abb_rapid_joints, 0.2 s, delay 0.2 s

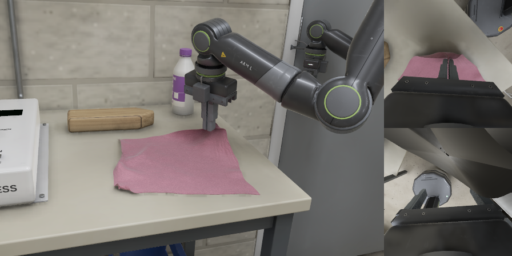R joints -8 -3 122 -3 -114 -3, 326 -235 854, 0 0 -100, 0 -100 0, 110. L joints 11 25 101 36 -108 -88, 454 314 884, 3 -17 -99, -99 16 -5, 3. Torso joints 811. Camera 129 1100 1207, 40 -84 -37, -89 -44 6
T_ROB_R: MoveAbsJ [-8.0,-2.5,122.2,-2.7,-114.4,-3.4], vmax, fine, tool0;
T_ROB_R: g_MoveTo 110.0;
T_ROB_L: MoveAbsJ [11.2,24.7,101.3,36.3,-107.8,-88.4], vmax, fine, tool0;
T_ROB_L: g_MoveTo 2.6;
Set_torso [810.7];

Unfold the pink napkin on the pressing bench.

T_ROB_L: MoveAbsJ [4.6,32.3,109.6,45.3,-100.8,-69.6], vmax, fine, tool0;
T_ROB_L: g_MoveTo 6.3;
